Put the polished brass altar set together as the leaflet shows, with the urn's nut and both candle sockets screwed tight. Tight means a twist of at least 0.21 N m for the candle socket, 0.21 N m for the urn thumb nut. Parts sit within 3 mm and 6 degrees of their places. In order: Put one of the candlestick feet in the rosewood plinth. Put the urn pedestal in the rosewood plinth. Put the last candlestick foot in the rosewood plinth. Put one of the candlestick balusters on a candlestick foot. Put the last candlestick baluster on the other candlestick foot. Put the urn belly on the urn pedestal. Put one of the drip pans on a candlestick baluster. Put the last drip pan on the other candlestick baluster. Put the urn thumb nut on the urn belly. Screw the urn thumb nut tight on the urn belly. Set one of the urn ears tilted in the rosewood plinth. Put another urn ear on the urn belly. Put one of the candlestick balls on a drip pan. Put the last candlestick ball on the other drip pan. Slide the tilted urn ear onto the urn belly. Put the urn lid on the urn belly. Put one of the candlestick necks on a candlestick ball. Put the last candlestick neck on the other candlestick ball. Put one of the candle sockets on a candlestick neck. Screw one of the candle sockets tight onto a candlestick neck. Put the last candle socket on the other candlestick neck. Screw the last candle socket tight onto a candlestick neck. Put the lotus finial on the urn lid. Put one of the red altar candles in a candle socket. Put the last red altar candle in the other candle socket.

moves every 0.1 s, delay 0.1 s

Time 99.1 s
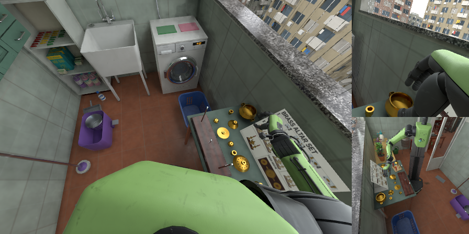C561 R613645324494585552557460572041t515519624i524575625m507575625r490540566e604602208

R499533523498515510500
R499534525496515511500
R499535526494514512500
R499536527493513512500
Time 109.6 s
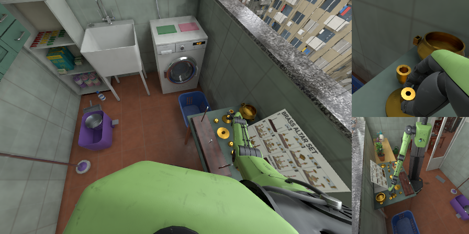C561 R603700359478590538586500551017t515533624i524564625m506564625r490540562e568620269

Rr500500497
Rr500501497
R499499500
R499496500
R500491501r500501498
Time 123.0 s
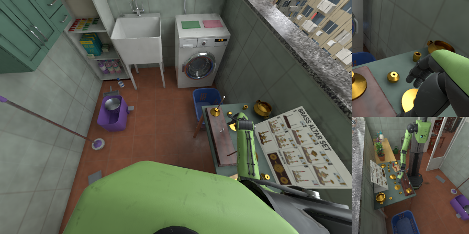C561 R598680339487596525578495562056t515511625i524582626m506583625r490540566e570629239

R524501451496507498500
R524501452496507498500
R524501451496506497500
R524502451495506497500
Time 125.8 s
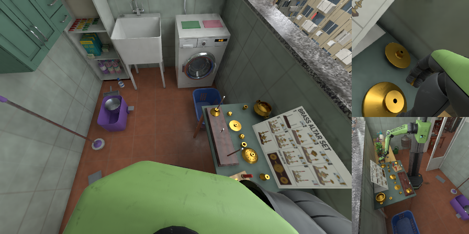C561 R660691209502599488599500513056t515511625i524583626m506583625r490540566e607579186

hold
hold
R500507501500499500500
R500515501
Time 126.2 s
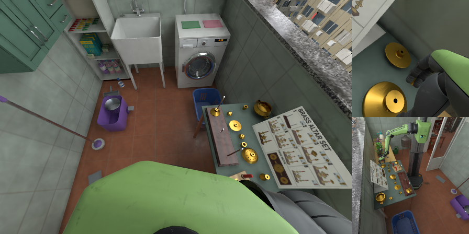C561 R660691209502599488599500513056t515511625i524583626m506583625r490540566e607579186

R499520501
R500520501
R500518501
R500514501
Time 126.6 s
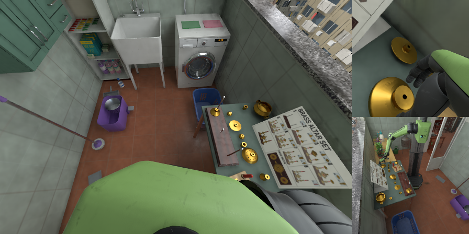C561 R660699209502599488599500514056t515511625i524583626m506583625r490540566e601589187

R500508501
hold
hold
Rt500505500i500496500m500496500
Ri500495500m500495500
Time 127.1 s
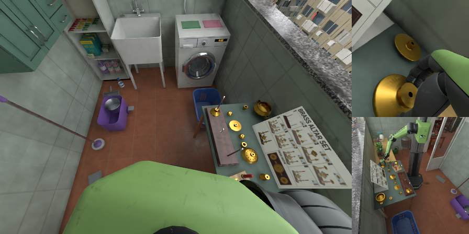C561 R660702209502599488599500514056t515511625i524583626m506583625r490540566e599594188

Rt500505500i500495500
Rt500504500i500495500m500495500
Rt500504500i500494500m500495500
Rt500504500i500494500m500495500
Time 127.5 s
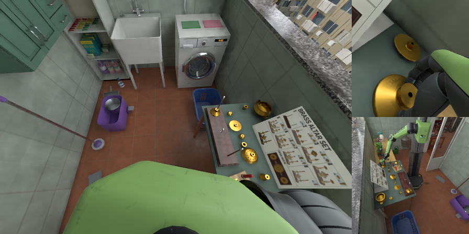C561 R660702209502599488599500514045t515517625i524577626m506577625r490540566e599594188

Rt500504500i500494500m500495500
Rt500504500i500499500m501500500
Rt500505500m500501500
Rt500505500m500502500
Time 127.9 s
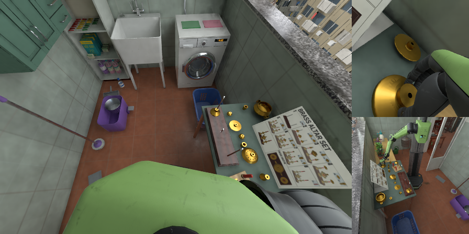C561 R660702209502599488599500514036t515521625i524572626m506573625r490540566e599594188

Rt500501500i499497500m500499500
Rt501511497i499491498m500493498r500500499
Rt502522493i498485496m500488496r500500497
Rt503531489i498482495m499485495
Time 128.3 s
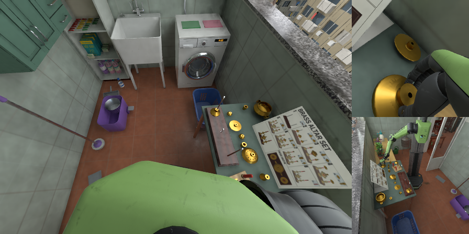C561 R660702209502599488599500514034t515524625i524572626m506574625r490540566e599594188

Rr500500497
Ri498483495r500500497
Rm500487496
R500498501r500500497
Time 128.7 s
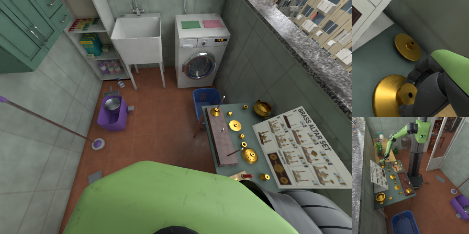C561 R660702209502599488599500514031t515525624i524571625m505571624r490540562e599594188

R499498501
Rt502530489r500501497
hold
hold
R500493500r500501498
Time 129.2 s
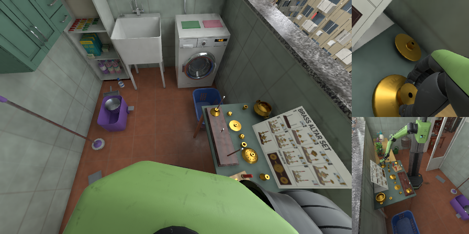C561 R660702209502599488599500514031t515525624i524571625m506571625r490541558e599594188

R500487500
R500482500
R498478500r500501499
R499477500
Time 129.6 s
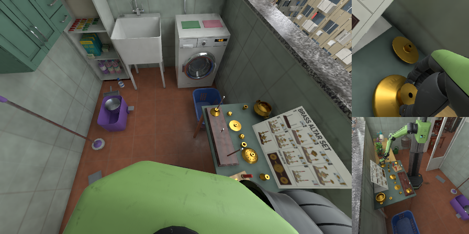C561 R660698210502599488599500514031t515525624i524571625m506571625r490542556e601590187

R499480500
R499488500
R499494500
hold
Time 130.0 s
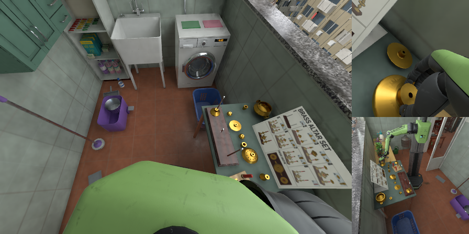C561 R660691209502599488599500514031t515525624i524571625m506571625r490543556e606580186

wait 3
R499498500
R499499500
hold
hold
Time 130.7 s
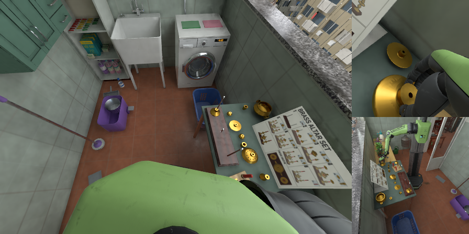C561 R659691209502599488599500514031t515525624i524571625m506571625r490543556e606580186

hold
R498489505
R495481511
R489480522499499499500
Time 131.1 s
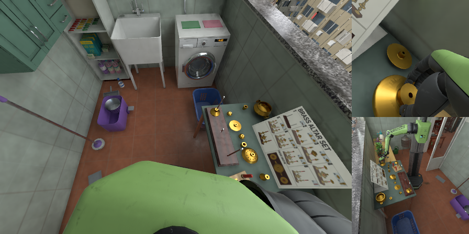C561 R659689211502599488599500514031t514525624i524571625m506571625r490543556e607579187

R482485531499497499500
R477486539499494499500
R474485542499492500500
R471485543500490501500
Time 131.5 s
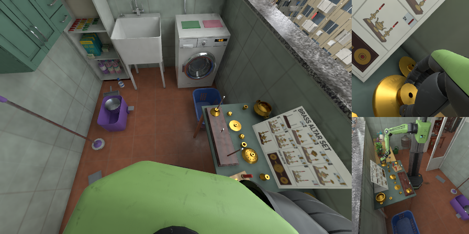C561 R652683224504599487598499520030t514525624i524571625m506571625r490543556e612572190

R470485542500490501500
R469485542500489501500t504529489m500486495
R469485541501488501500
R470486542501487501500
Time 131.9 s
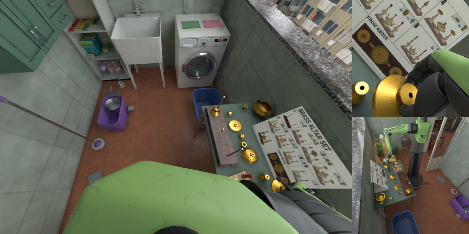C561 R640678242505599487594500534030t514526624i524571625m506571625r490543556e615570195

R470486542501487500500
R470488543502486500500
R471490544502485500500
R472493546503485500500
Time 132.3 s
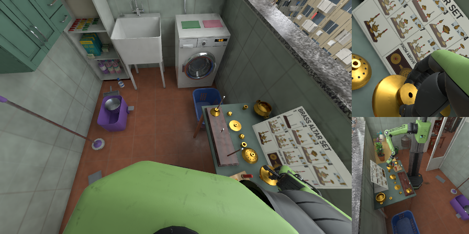C561 R627673259507599490585499552030t515525624i524571625m506571625r490543556e613576195

R472495547503485499500
R472497546502485499500
R472497545502486499500
R471497545501487499500
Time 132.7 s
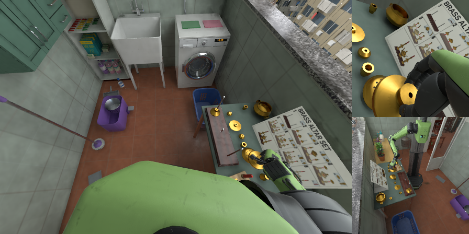C561 R616672278510599495572497569030t515525624i524571625m506571625r490543556e602595194

R469496544501487499500
R467495543500487499500
R467494542500487499500
R467495542499487500500
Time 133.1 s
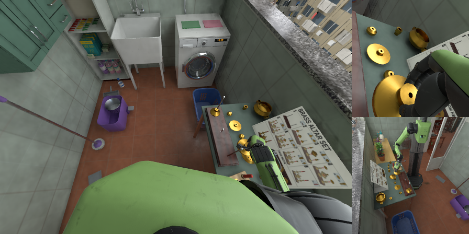C561 R604671297512599497558496581030t515525624i524571625m506571625r490543556e587614202

R467496542499488500500
R468497543499488500500
R469499543499487500500
R471503539499488501500
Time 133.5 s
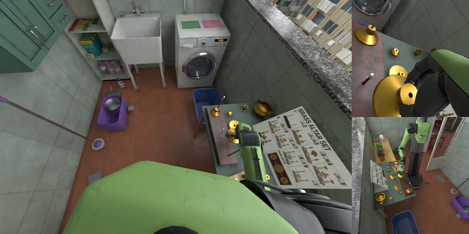C561 R591671315513599497543497590030t515525624i524571625m506571625r490543556e572627218

R475506534499489501500
R482511524499492501500
R488513515500494500500
R494509506
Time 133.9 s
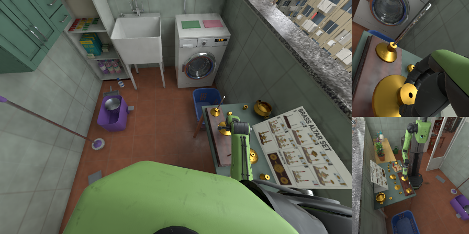C561 R583675327512599496530500595030t515525624i524571625m506571625r490543556e561631232

R497501501
hold
hold
hold
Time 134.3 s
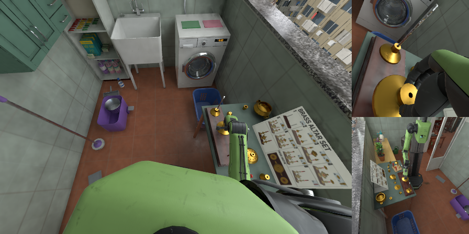C561 R582677329512599497528499596030t515525624i524571625m506571625r490543556e559632234

hold
R500501499
R501503499500501500500
R500504499
R500502500
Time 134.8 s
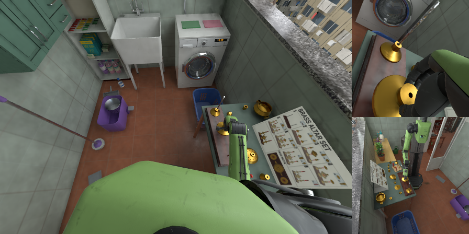C561 R582678328512599497529500596030t515525624i524571625m506571625r490543556e559632233

R499502500
R499503499
R499504499500499500500
R499503500
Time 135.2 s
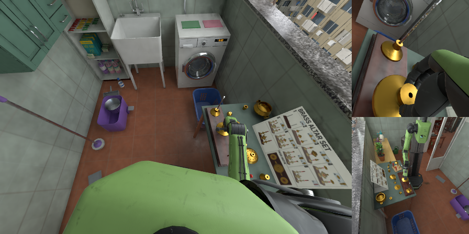C561 R582680328512599497529500596030t515525624i524571625m506571625r490543556e559632233

R499501500
hold
hold
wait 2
R500505500
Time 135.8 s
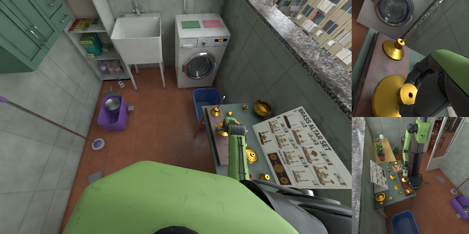C561 R582681328512599497528499596030t515526624i524571625m506571625r490543556e559632233

R500513500500499500500
R499520500
R499521500501498500500
R499519500
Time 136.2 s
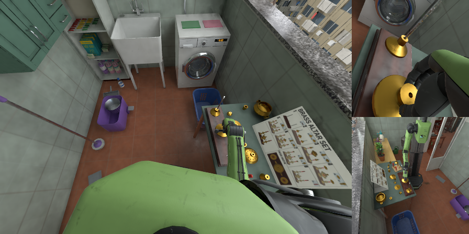C561 R582687328512599497527500596030t515526624i524571625m506571625r490543556e558632234

R499515500t503522494i498486497m500489497
R499508500t501508498i499495499m500496499
Rt500499500i500501500m500501500
R500500499t500498500i500503500m500503500
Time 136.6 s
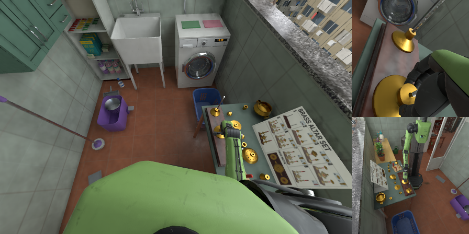C561 R582694328512599498526499597031t515525624i524571625m506571625r490543556e557632235

Rt500498500i500504500m500503500
Rt500497500i500504500m500504500
Rt500488500i500508500m500509500r500498504
Rt500490500m500506500r500497506
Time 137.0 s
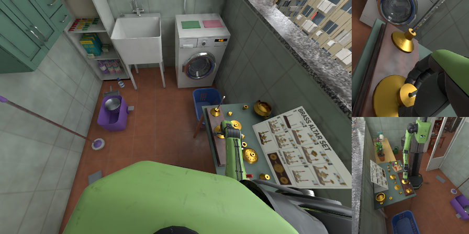C561 R582694328512599498526499597038t515522624i524575625m506575625r490543556e558632235

Rr500498508
Rt500498500m501501500
Rr500500504
R500500499i499500500
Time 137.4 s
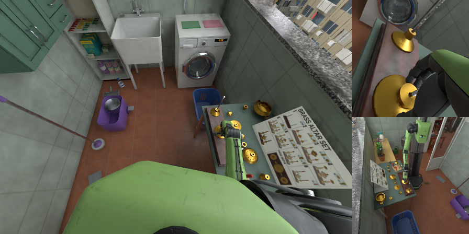C561 R582694328512599498526499597054t515512624i524581625m506581625r490540563e558632235

Rr500500502
hold
hold
R500491500
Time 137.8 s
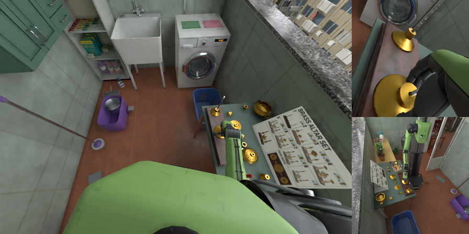C561 R582694328512599498526499597054t515512624i523581625m507582625r490540566e558632235

R501482500500501500500t500504500i500496500m500496500
R504474499500503500500t500505500i500495500m500495500
R508470496500505500500t500505500m500495500
R517470491500508500500i500499500m500499500
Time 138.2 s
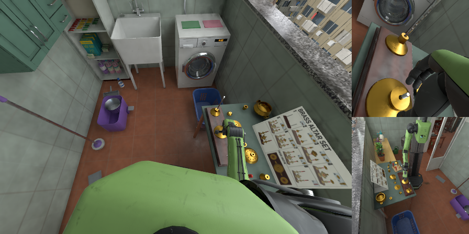C561 R583686328512599498529499596047t515515624i523578625m507578625r490540566e559632233

R527474485499512500500t501512498i500494499m500494499r500500498
R533480482499514500500t500503500i500498500m500498500r500500499
R533485482500515500500t501514498i500492499m499492498r500500498
R529489484500513500500t499495501i500502501m500502501r500500501
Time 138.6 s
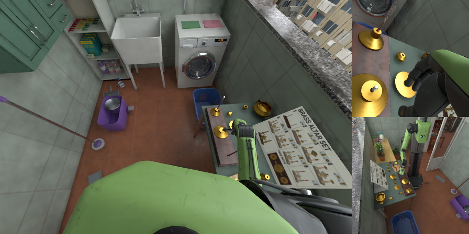C561 R594676321511599495545499589036t516523624i523574625m507574625r490540565e568629229

R523491487500510499500i500502500
R514495492500506499500m500504501
hold
hold
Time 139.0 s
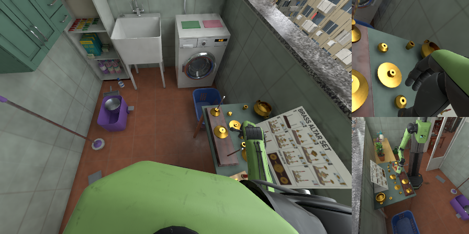C561 R602673317511599494556499583041t515519624i523575625m506575625r490540566e575626225

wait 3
B500500495
B500500490
B500500490
B497500493
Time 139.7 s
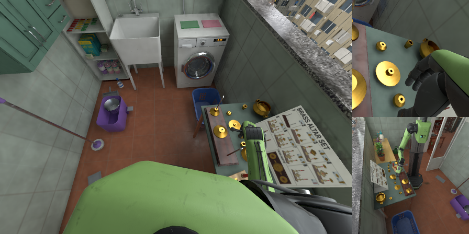C561 R602673317511599494556499583041t514518624i523575625m506575625r490540566e576626225

B489500492
B476500485
R499498498500500500500 B463501477
R500498495 B452501470
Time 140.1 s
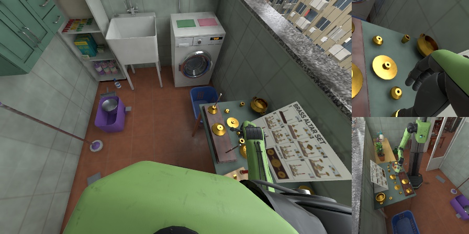C562 R602673316511599494556499583041t514518624i523575625m506575625r490540566e576626223

B444502465
B437502461
B434503459
B434502459
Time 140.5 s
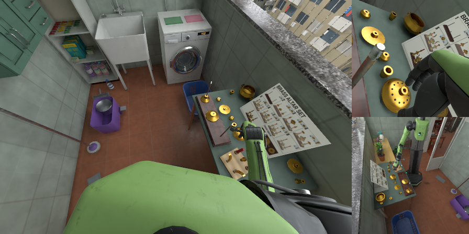C561 R602673317511599494556499583041t514518624i523575625m506575625r490540566e576626225

B436502460
B440502463
B447502467
B457501474
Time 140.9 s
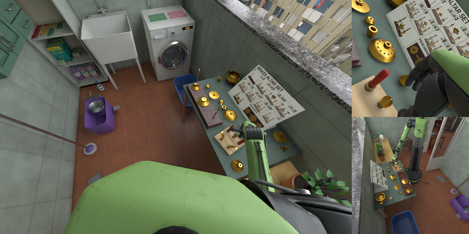C561 R602673317511599494556499583041t514518624i523575625m506575625r490540566e576626226

B469501482
R499501503 B482501489
R500501504
hold
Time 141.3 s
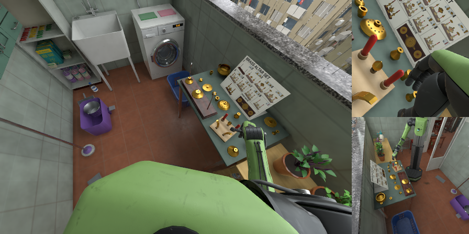C561 R602673317511599495556499583041t514518624i523575625m506575625r490540566e576626226

hold
hold
hold
R500500495502503501500
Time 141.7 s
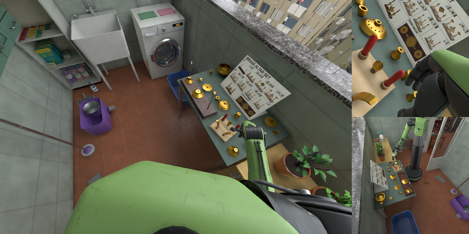C561 R602673317511599494556499583041t514518624i523575625m506575625r490540566e576626225

R500502491505505503500
R499504487507508504500
R499504483509509506500
R499505479511511507500
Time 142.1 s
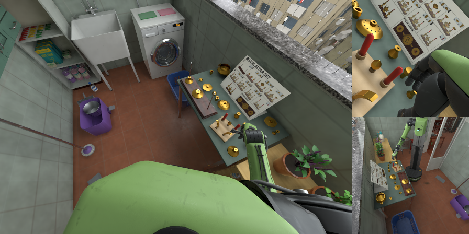C561 R602674314507600499561496579041t514518624i523575625m506575625r490540566e577625220

R499505477512511509500
R499506478512511510500
R500506479511510511500
R500508478511510511500
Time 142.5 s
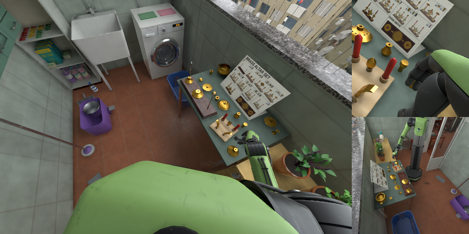C561 R601676306496599516573492568041t514518624i523575625m506575625r490540566e581620208

R500510478511509512500
R499516480509508512500
R499521482508506511500
R499524489505504508500
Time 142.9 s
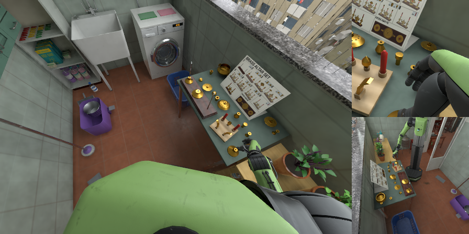C561 R601680298482593531582497557041t515518624i523575625m506575625r490540566e584614198

R499523494503502504500
R499514499
hold
R500500500
